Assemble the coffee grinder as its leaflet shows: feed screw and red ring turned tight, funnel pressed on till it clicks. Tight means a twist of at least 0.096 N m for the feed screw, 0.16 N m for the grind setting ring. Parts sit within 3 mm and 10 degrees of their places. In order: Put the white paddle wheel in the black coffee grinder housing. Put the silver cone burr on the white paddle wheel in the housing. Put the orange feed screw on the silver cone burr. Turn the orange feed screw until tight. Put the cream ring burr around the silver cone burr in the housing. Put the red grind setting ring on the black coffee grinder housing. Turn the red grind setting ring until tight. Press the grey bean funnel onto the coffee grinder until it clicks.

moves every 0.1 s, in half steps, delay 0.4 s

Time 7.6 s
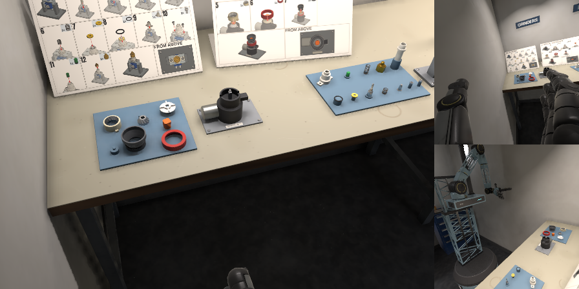C547 R484591277458507591588528538152t500408676i530590678m500590678r470590678e527471215

hold
B505500500
B518500500
B533500500
B545500500
B551500500
B550500500
B542500500
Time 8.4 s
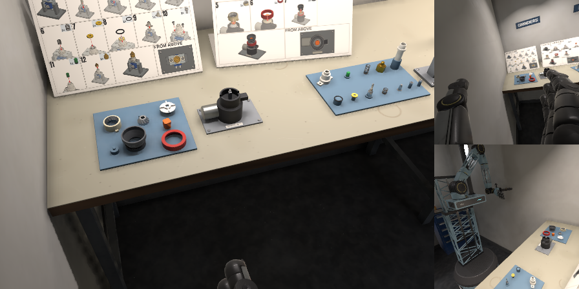C547 R483591280458507591588528538152t500408676i530590678m500590678r470590678e526471218

B528500500
hold
hold
hold
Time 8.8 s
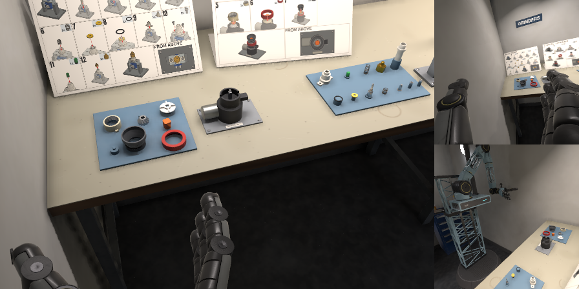C547 R476591301459507591588528538152t500408676i530590678m500590678r470590678e520471237

hold
R500500503
Ri500504499r500504499
Ri500514494r500514494
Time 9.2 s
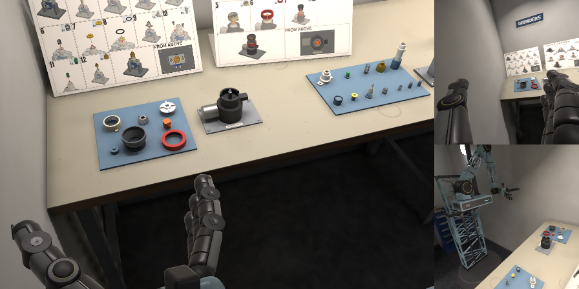C547 R475591305458507591588528538152t500408676i530590678m500590678r470590678e518471243

Ri500522488r500522488
Ri500520488r500520488
Ri500516489r500516489
Ri500514489r500514489
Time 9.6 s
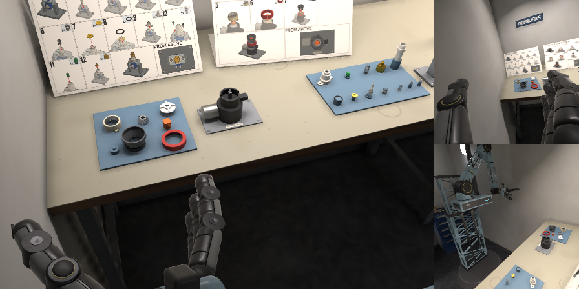C547 R475591305458507591588528538152t500408676i530593677m500590678r470593677e518471243

Ri500510492r500510492
hold
Rt500501500
R502504514495506504500t500504500m500496500
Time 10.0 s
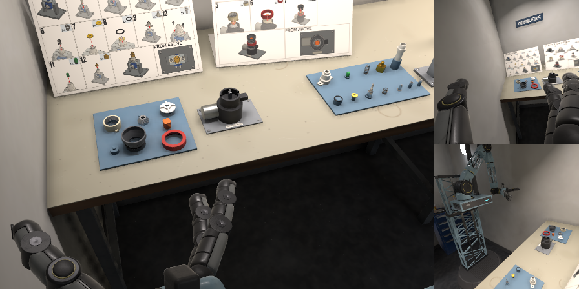C547 R475591305458507591588528538152t500407676i530616664m500590678r470616664e518471243

R501508536489512512500t500507500m500493500
R503516563481522521500t500510500m500490500
R505522587473532527500t500511500m500490500
R508528606470540536500t500510499m500490499
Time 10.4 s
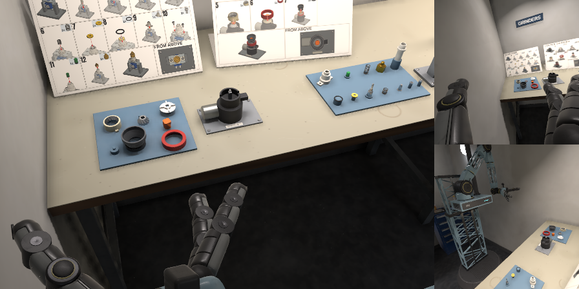C547 R475591305459508591588528538152t500408676i530625657m500590678r470625657e518471243

R511530619467546541500t500507499m500490499
R512534623466550547500t500506500m500490500
R513536625469552550500t500506500m500490500
R515538623471552550500t500507500m500489500
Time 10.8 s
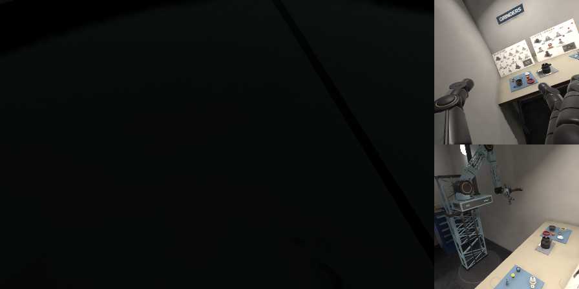C547 R476595320474516595587547515134t500420676i530624657m500577679r470624657e516470251

R512538620474552550500t500508500m500488500
R508536619477554551500t500508500m500488500
R504536617479554549500t500508500m500489500
R500536615481554549500t500509500m500495500
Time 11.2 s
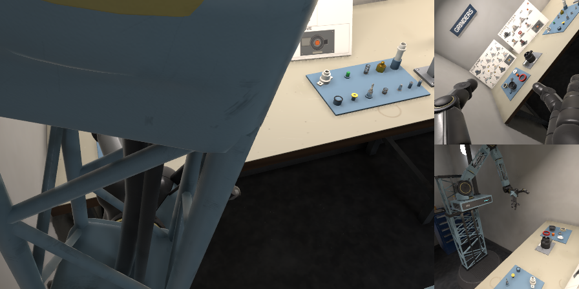C547 R479603346502533594563573473114t500427676i530624657m500565678r470624657e514470268

R499534613484556550500t500509500m500496500
R492534611487558550500t500509500m500498500
R488532610487558550500t500509500
R485534607487558550500t500502500m500491500
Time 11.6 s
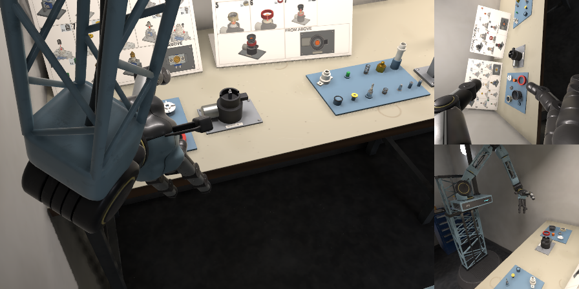C547 R480612370522552583516582445091t500436676i530624657m500551678r470624657e512472287

R484534602489558549500m500499500
R479538596487560547500t500501500m500501500
R476540593487560547500t500504499m500497499
R477544587489560546500t500514499i500497503m500481497r500497503
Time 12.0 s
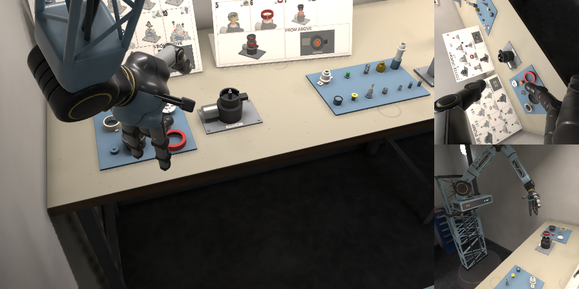C547 R478619393533569565462573443079t500446676i530624657m500549678r470624657e512478306

R479550583488562544500t500501500i500500499m500502500r500500499
R478558576485562544500t500501500i500501499m500507501r500501499
R479566572483562543500t500496500m500512501
R483572564482562541500
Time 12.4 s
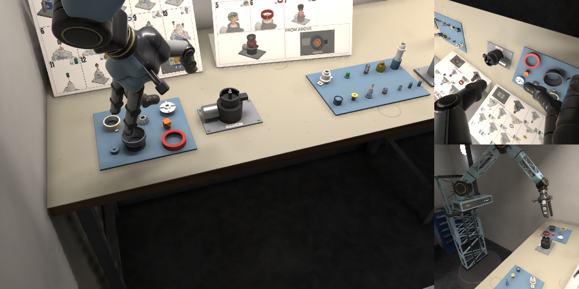C547 R474628413531584544419548466073t500447676i530624657m500544678r470624657e514486327

R484578558481564539500t500499500
R487578550481560537500
R492570540484552531500
R495552528488538523500
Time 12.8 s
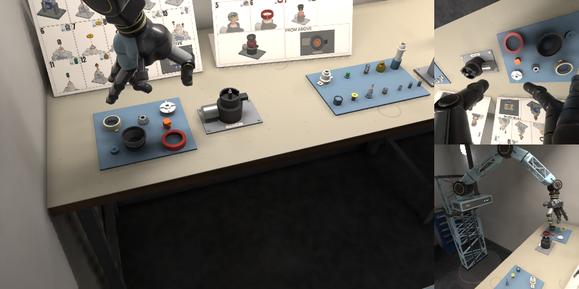C547 R469641429520595522402519506073t500450676i530625657m500547678r470625657e519500348

R494536518490526516500
R496522508493514511500
hold
hold
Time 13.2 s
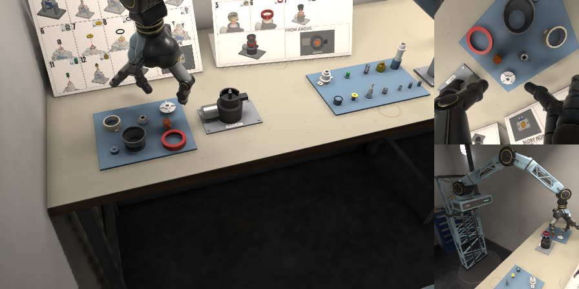C547 R466656439503600506411500545075t500449676i530625657m500548678r470625657e526516365

hold
R503516500t500501500m500498499
R507532502t500504497m500494494
R506542500t500508491m500491489
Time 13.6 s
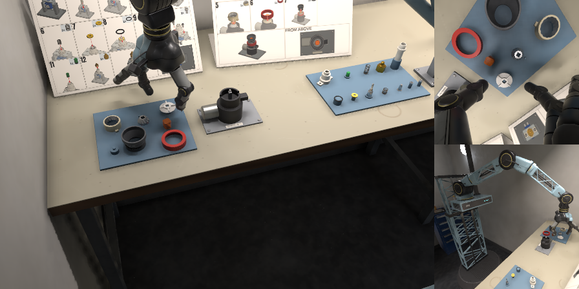C547 R465660441497600502416497553075t500449676i530625657m500548678r470625657e530522370

R503538500t500510486m500490485
R502530499t500511485m500490488
R501520502t500510489m500491493
Rt500507494m500490498
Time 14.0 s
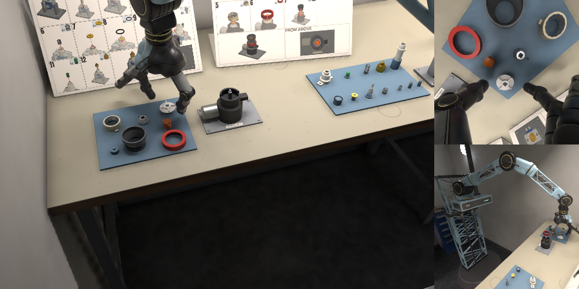C547 R466664441497600502415497553068t500452674i530625657m500543674r470625657e529524371

R502502499t500504498m500490500
Rt500503500m500495500
Rt500504502m500495500
R500500500t500503501m500500499
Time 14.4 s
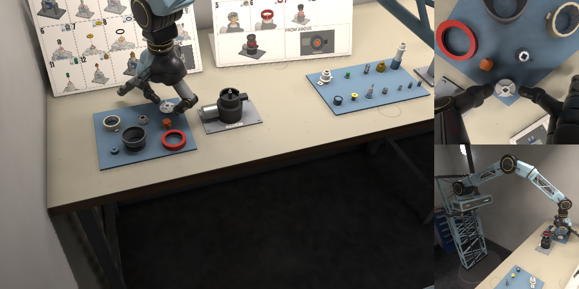C547 R466670441497600502415497553041t500466659i530625657m500531660r470625657e529528372

Rt500504500i500498502m500496498r500498502
Rt500504499i500494506m500494497r500494506
Ri500493506m500494498r500493506
R500498500i500492506r500492506
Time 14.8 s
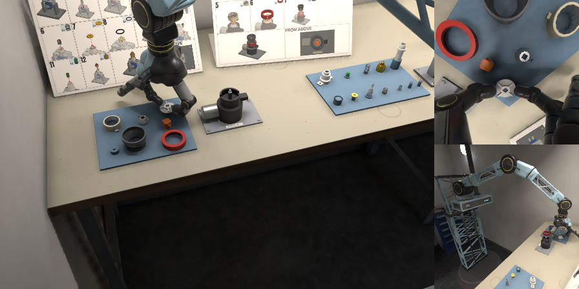C547 R466670441497600502415497553031t500470658i530625657m500524661r470625657e529528372

R500496500i500492506m500495498r500492506
R500488500i500492506r500492506
R503478500500504500500i500492505r500492505
R510460499500524500500i500492505r500492505
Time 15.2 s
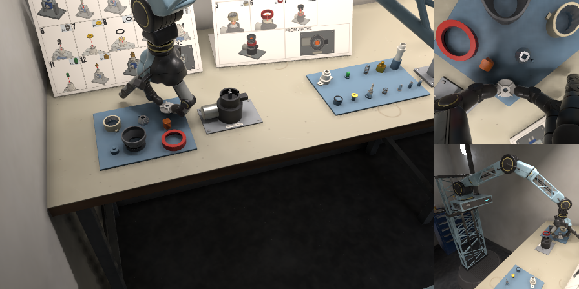C547 R466670441497600502415497553030t500470658i530619662m500524660r470619662e529528372

R522446498500548500500
R543440495500570500500i500494504r500494504
R567442493500584500500
R584452492500590500500
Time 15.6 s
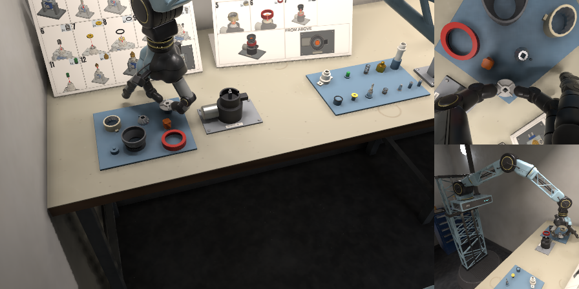C547 R466666441497600502417497556030t500470658i530609669m500524660r470609669e529527372

R593462493500590500500
R596474493500590500500t500504498i500500499m500495498r500500499
R594482491499588498500
R584490492499578498500t500504499i500499500r500499500
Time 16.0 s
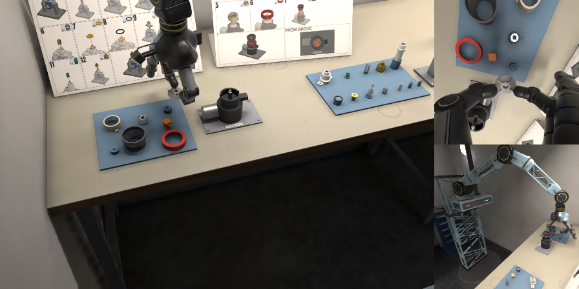C547 R477655440498600504457496590029t500471658i530603673m500523660r470603673e530513366

R573496494499566498500
R553506495499550498500
R531508497500532500500
R513506500500516500500
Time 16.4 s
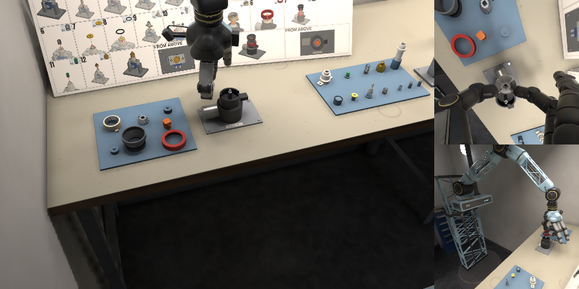C547 R497649439500600504521496598028t500471658i530602673m500523660r470602673e532501360

hold
hold
R500500500
R502500499
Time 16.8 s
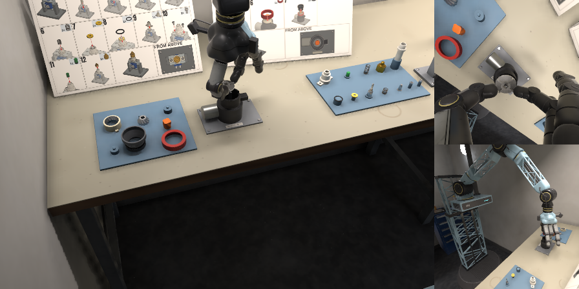C547 R507650438501600504551496586028t500471658i530601673m500523660r470601673e533498359

R506500498497504500500
R507502496494508500500
R509502495492510499500
R509502495
R504504499497502500500
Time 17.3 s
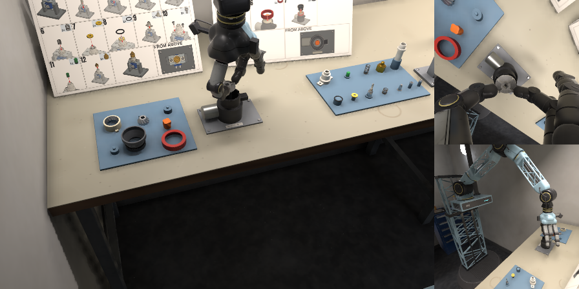C547 R507650438502600503552497585028t500471658i530601673m500523660r470601673e532498359

R502506499
R500508500
R501508502
R501508502
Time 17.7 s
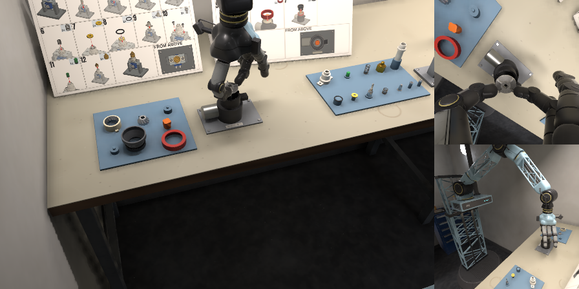C547 R509651437502600499557500582028t500471658i530601673m500523660r470601673e533499360

R500508500
R502508499
R502506499
R500504500
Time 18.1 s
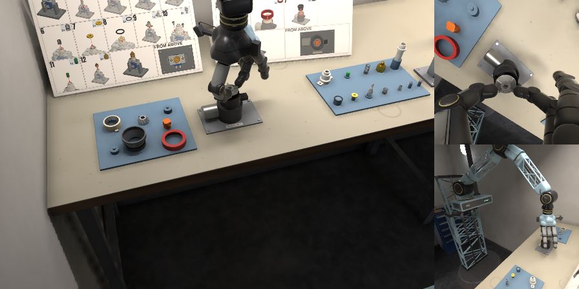C547 R509653437502600498557500582028t500471658i530601673m500523660r470601673e533501360

R500504500
hold
hold
hold
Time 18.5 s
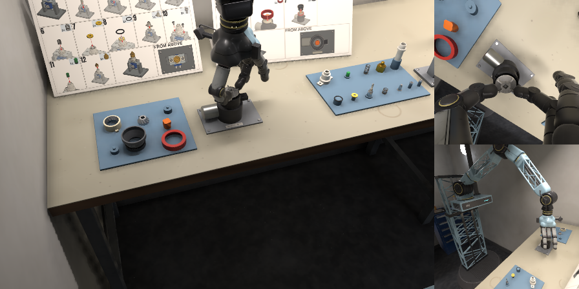C547 R509654437502600498557500582028t500471658i530601673m500523660r470601673e533502361

R500498500t500502499m500498499
Rt500499500m500499500
R500496500m500501500
R497496500
R485488497500502500500t500499500m500502500
R468480496500504500500t500498500m500502500
R441476495502504499500t500494501i500502499m500506500r500502499
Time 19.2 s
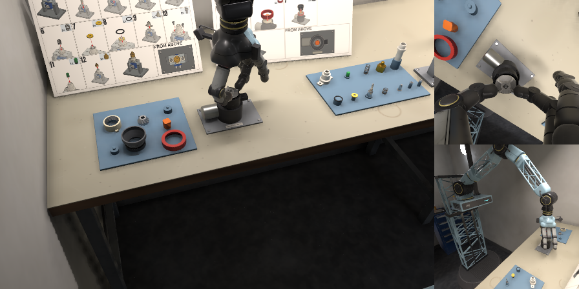C547 R509654437502600498557500582028t500471658i530601673m500523660r470601673e533502361

R416480490502504499500t500492500i500512493m500507498r500512493
R392486486503506500500t500490505i500516490m500508502r500516490
R384492490503506500500t500489510i500516489m500511509r500516489
R383500488503506500500t500489515i500512491m500510515r500512491
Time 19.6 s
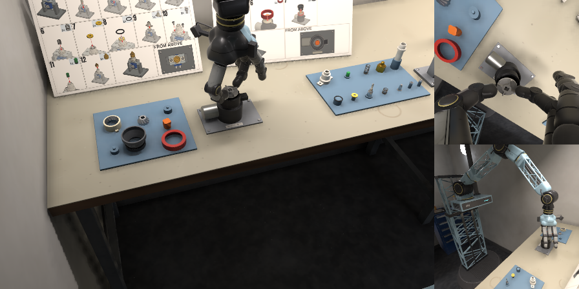C547 R506652437502600498558500581035t500470658i530601673m500528661r470601673e531501360

R383510488503506500500t500493511i500508493r500508493
R384522490503506500500i500505496r500505496
R391534492503506500500t500497502i500503497m500500502r500503497
R413548492503506500500t500499500
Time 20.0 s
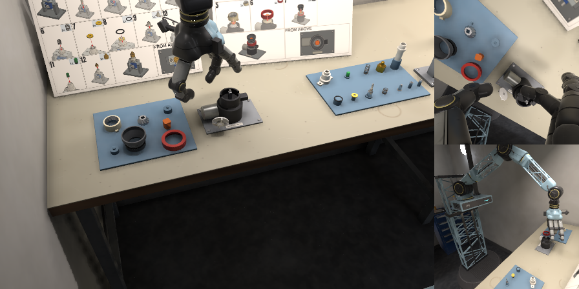C547 R485649435502600500561499579056t500460663i530615665m500539664r470615664e521505354

R437556493t500501499
R466550497503504503500
R486538499
R497518500
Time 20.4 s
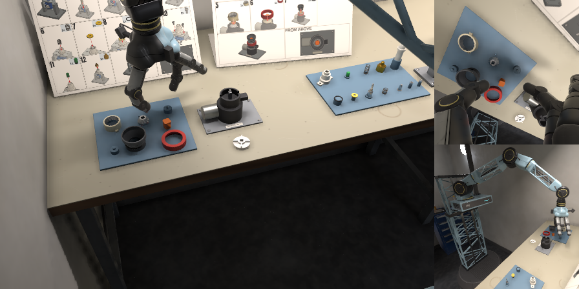C547 R462653433503600501565497576070t500452675i530624658m500545675r470624658e510518350

hold
hold
R500500500500500500500
R500500500
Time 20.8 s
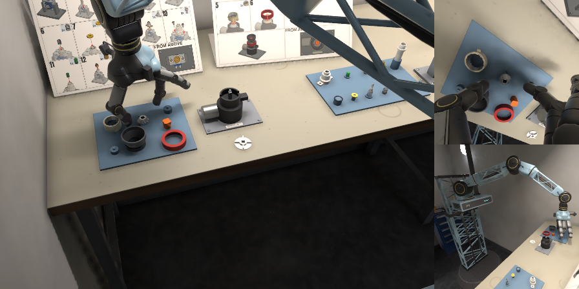C547 R452663432503600502567496574070t500452674i530624657m500545676r470624657e505529351

hold
R502500499t500502497m500498497
R500512500t500505492m500494492
R498526501t500508487m500492487
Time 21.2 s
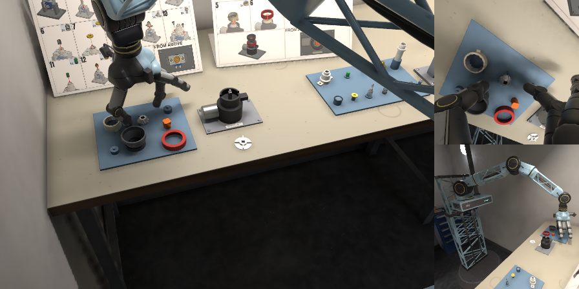C547 R452664431502600502567497574069t500453674i530624657m500545676r470624657e505530351

R500536503t500510487m500491488
R501534502t500509491m500491492
R500526500t500506495m500490497
R500516500t500504498m500490499
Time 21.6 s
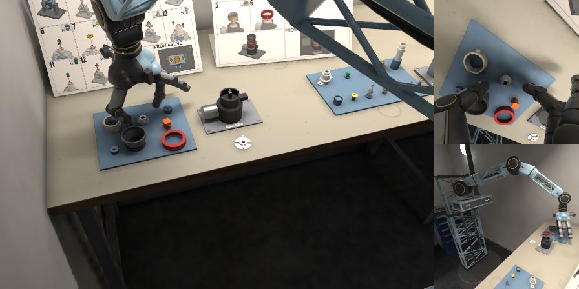C547 R452665431502600502567497574064t500455671i530624657m500542672r470624657e505530351

Rt500503500m500490500
Rt500503501m500489500
R500500500t500505502m500495500
Rt500508501m500494500
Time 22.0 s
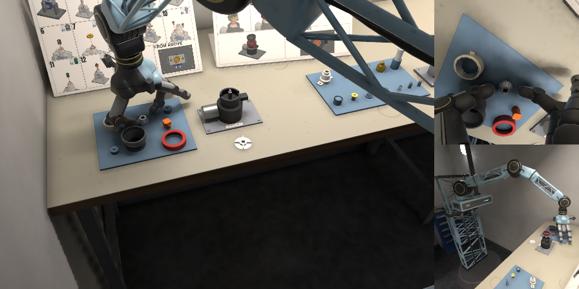C547 R452672432503600502567497574040t500467658i530624657m500530660r470624657e504536352

Rt500503501m500499500
Rt500500499i500499501m500495498r500499501
Rt500500498i500496504m500493496r500496504
R503500500i500494505r500494505
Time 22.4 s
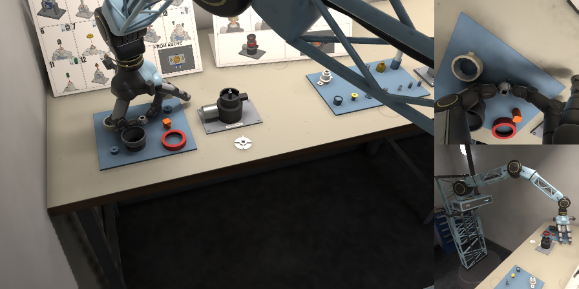C547 R452673432502600502567497574025t500470657i530624657m500519660r470624657e504536352

R502488499t500503499i500492506m500493497r500492506
R503474500500494500500i500492506r500492506
R514450501500478500500t500505499i500493505r500493505
R531432503500460500500t500506499i500493505m500493498r500493505
